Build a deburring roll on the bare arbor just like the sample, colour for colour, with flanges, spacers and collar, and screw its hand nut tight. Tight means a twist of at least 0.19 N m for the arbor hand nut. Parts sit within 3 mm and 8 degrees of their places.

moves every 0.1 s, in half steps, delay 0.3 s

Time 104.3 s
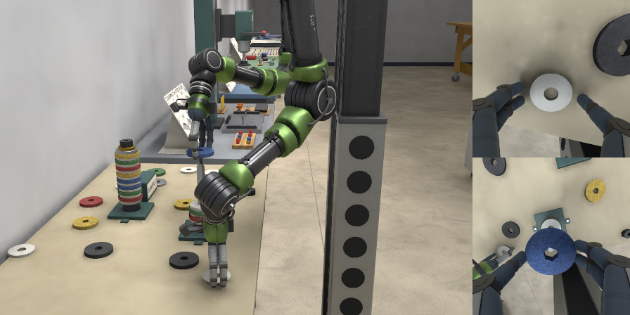C516 R472594582500600500523500597069t500456645i512542646m488541646e543555651 L485651518500600500488500599079t500548645i512452647m488452646e543553551

R502526500
R502526502
R502528502
R500526502
R500528502
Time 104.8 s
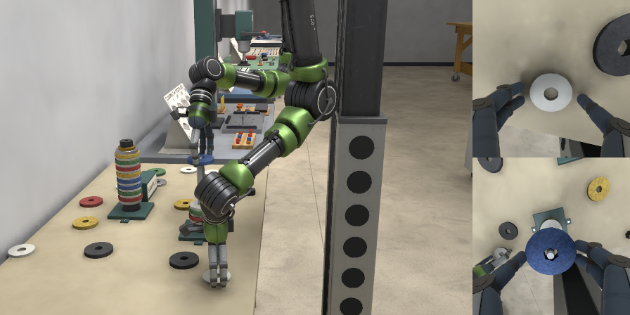C516 R472599582500600500523500597069t500456645i512542646m488541646e543555652 L485651518500600500488500599079t500548645i512452647m488452646e543553551

R502538502
R502544502
R502548502
R502546502
R502538500
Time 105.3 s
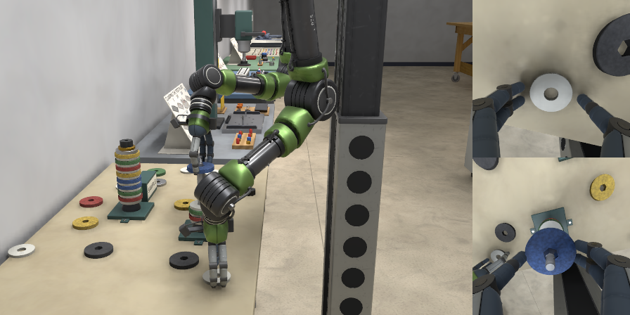C516 R472605582500600499523500597069t500455645i512542646m488541646e544555652 L485651518500600500488500599079t500548645i512452647m488452646e543553551

R502528500
R502518500
R502512502
hold
hold
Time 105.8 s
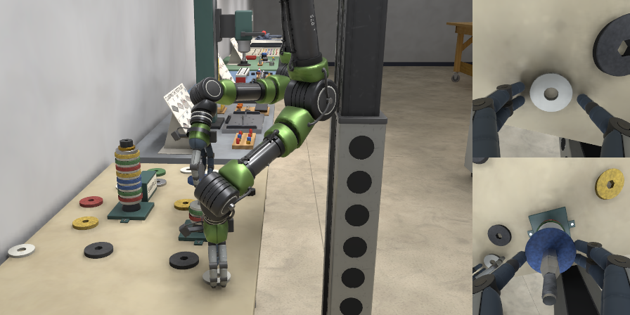C516 R472614582500600500523500597069t500455645i512542646m488541646e544555652 L485651518500600500488500599079t500548645i512452647m488452646e543553551

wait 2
Rt500505500i500496500m500496500
Rt500501500i500500501m500500501
Rt500499500i500502500m500502500
Rt500497500i500503500m500503500
Rt500496500i500504499m500504499
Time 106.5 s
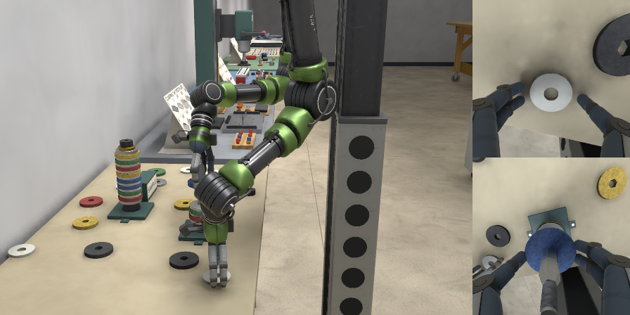C516 R472616582500600499523500597069t500455645i512542646m488541646e544555652 L485651518500600500488500599079t500548645i512452647m488452646e543553551

Rt500492500i500508500m500509500
Ri500509500m500510500
Rt500495500
hold
hold
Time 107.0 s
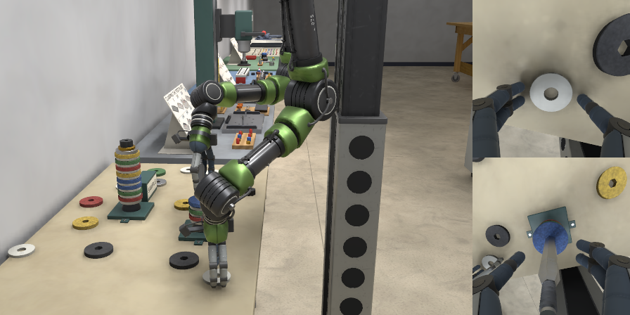C516 R472616582500600500523500597079t500450645i512547646m488546646e544555652 L485651518500600500488500599079t500548645i512452647m488452646e543553551

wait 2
Lt500494500i500505500m500505500
hold
Li500505500m500505500
Lt500495500i500505500m500505500
Lt500495500i500505500m500505500
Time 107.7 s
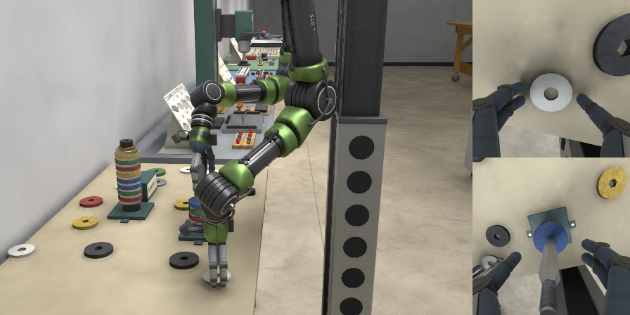C516 R472616582500600500523500597091t500445645i512553647m488554647e544555652 L485651518500600500488500599074t500546645i512454647m488455646e543553551

Lt500495500i500505500m500505500
Lt500495500i500505500m500505500
Lt500495500i500505500m500505500
Lt500495500i500505500m500505500
Lt500495500i500505500m500505500
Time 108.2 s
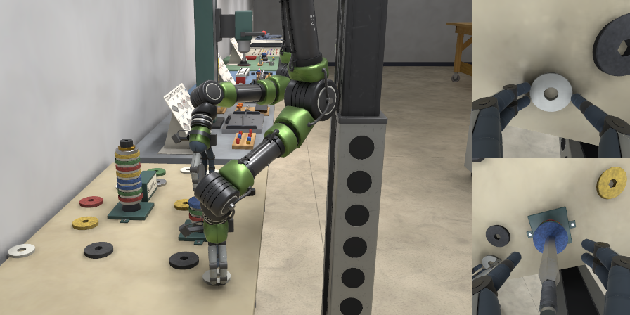C516 R472616582500600500523500597091t500445645i512553647m488554647e544555652 L485651518500600500488500599060t500538645i512461647m488461646e543553551

Lt500495500i500500499m500505500
Lt500495500i500499500m500505500
Lt500495500m500505500
Lt500495500m500505500
Lt500498500i500502500m500502500
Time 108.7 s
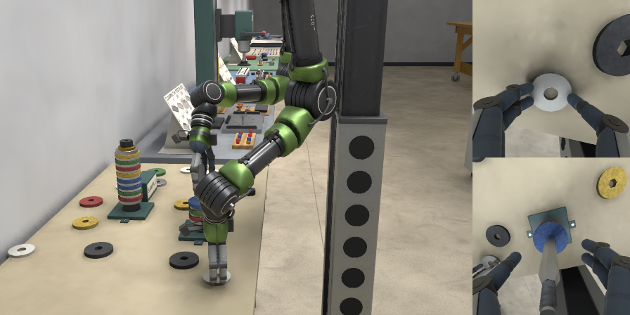C516 R472616582500600499523500597091t500445645i512553647m488554647e544555652 L485651518500600500488500599049t500532645i512465646m488467647e543553551

Lt500493498i500506499m500506499
Lt500488497i500510498m500510498
Lt500486496i500510498m500511497
R502498500
R502490500 L502500502m500511498
R502480500 L502498502
R500458498 L502496500
R500436498 L502492500
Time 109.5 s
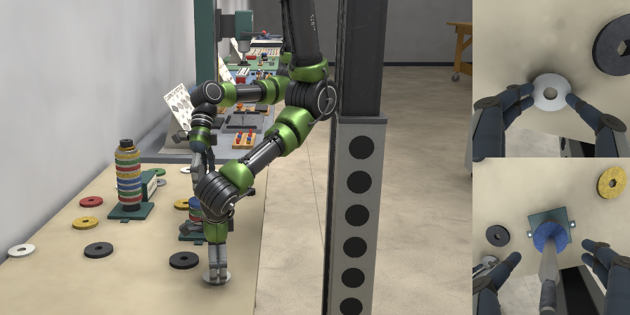C516 R472616582500600499523500597091t500445645i512553647m488554647e544555652 L485651518500600500488500599047t500530645i512466646m488467647e543553551

R502410500 L502490500
R501390504 L502488502
R491382514502504500500 L502488502
R476388530502508500500 L500488500
R455426555502516500500 L500488500
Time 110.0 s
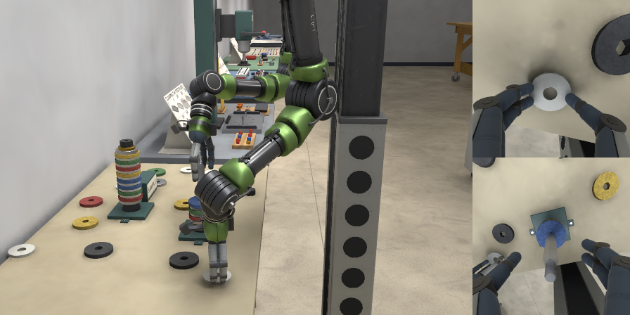C516 R472607582500600499523501597091t500445645i512553647m488554647e544555652 L485650518500600500488500599047t500530645i512466646m488466647e543553551

R436468580500524500500i500501500 L500490500
R428500600500528500500
R427512613500530500500
R435512619502532500500
R440510624502532502500
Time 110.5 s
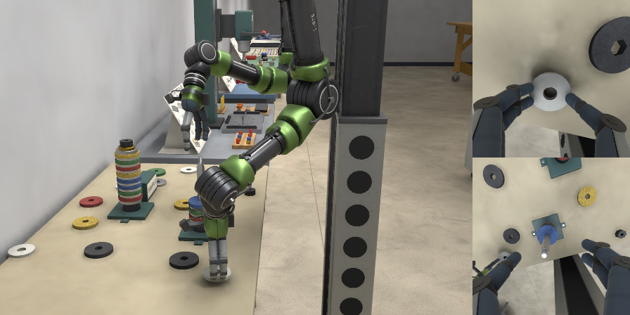C516 R466588589500600500530500595091t500445645i512554647m488554647e542556649 L485648518500600500488500599047t500530645i512466646m488466647e544552552

R449510626502532502500
R455510629502532502500t500499500m500501500
R465514633502532502500
R473516635502532502500
R483522635502530500500
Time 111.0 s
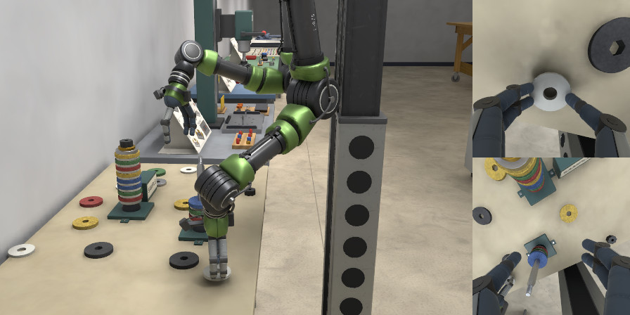C516 R452590613500600499550501587092t500445645i512554647m488554647e543556646 L485648519500600500488500599047t500530645i512466646m488466647e544552552

R492524635502530500500
R502528637502532500500
R511532637502532502500
R520536635502532502500
R530538631502530500500
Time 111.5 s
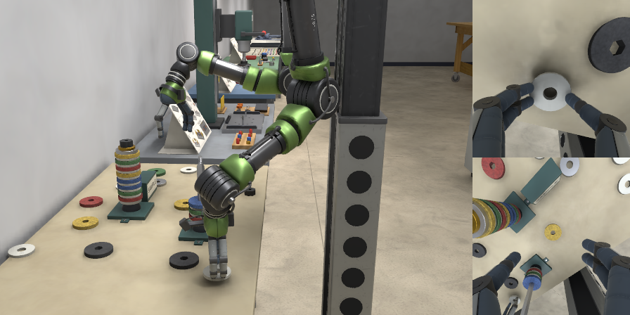C516 R447594640500600499567501574093t500444645i512554647m488554647e542556643 L485648519500600500488500599047t500530645i512466646m488466647e544552552

R539540625502530500500
R546544621504530499500
R553548617504532499500
R561550613504532499500
R568552610502530500500
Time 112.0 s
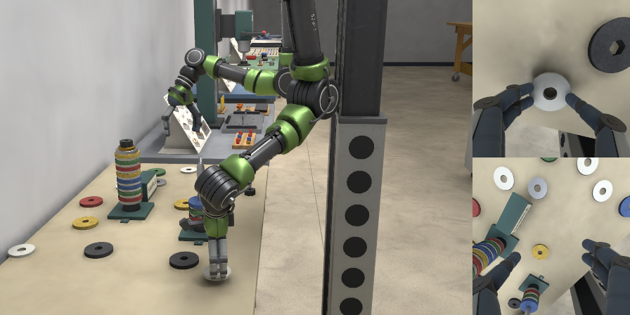C516 R450601666500600499582501558093t500444645i512554647m488554647e541556640 L485648519500600500488500599047t500530645i512466646m488466647e544552552

R575554606502530500500
R582556598502530500500
R587556593502530500500
R591558586502530500500
R596560579502530500500
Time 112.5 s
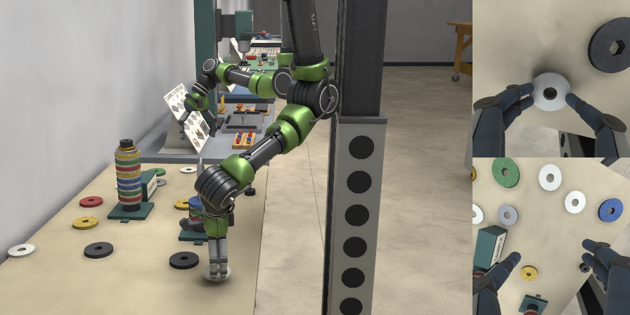C516 R462611689500600499592500539093t500444645i512554647m488554647e540556637 L485648519500600500488500599047t500530645i512466646m488466647e544552552

R602562571502530500500
R605564564502530498500
R607566558502530498500
R604570550502528498500
R588578537503524497500
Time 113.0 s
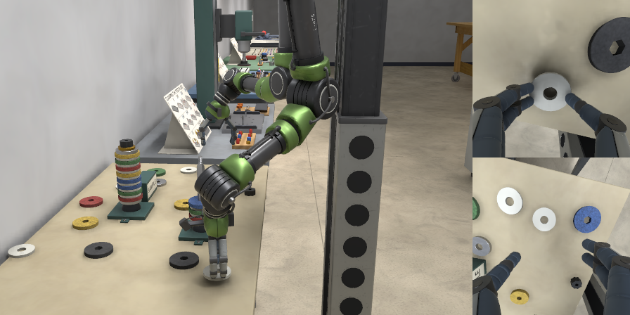C516 R480622707499600499598501519093t500444645i512554647m488554647e538556635 L485648519500600500488500599047t500530645i512466646m488466647e544552552

R570584527503518497500
R544586515
R526582504502506500500
R510570500
R506558499
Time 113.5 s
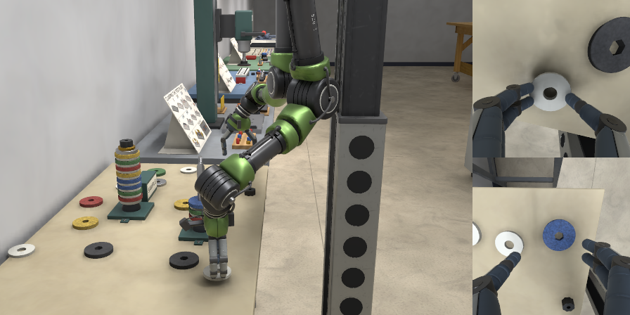C516 R499637716500600500600500501093t500444645i512554647m488554647e535556636 L485648519500600500488500599047t500530645i512466646m488466647e544552552

R502542500
R502528500
hold
hold
hold
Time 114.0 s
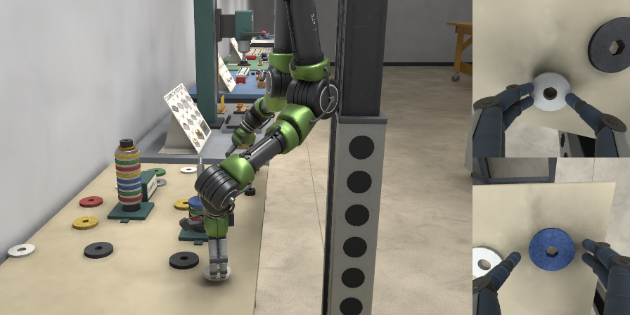C516 R502651717500600500600500498093t500444645i512554647m488554647e533556641 L485648519500600500488500599047t500530645i512466646m488466647e544552552

hold
hold
hold
R500498498
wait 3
L500496498
L498490498
L492478500
L486468503
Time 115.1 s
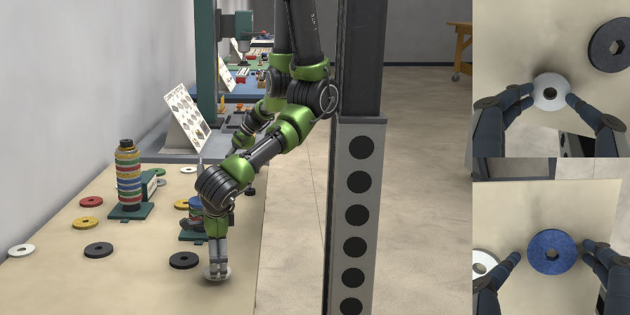C516 R502652717500600500600500498093t500444645i512554647m488554647e533556642 L485648519500600500488500599047t500530645i512466646m488466647e544552552

L475458506
L463452510
L453442517
L444434523
L439424530502502500500
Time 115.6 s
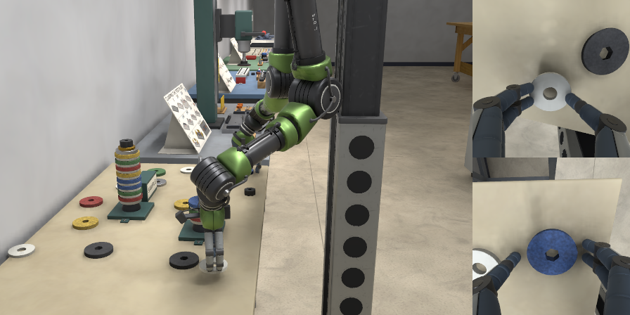C516 R502652717500600500600500498093t500444645i512554647m488554647e533556642 L482642519500600500488500599047t500530645i512466646m488466647e545552551

L439418537
L440412542500504502500
L443410548500504502500
L452408552500506502500
L460408558502508500500
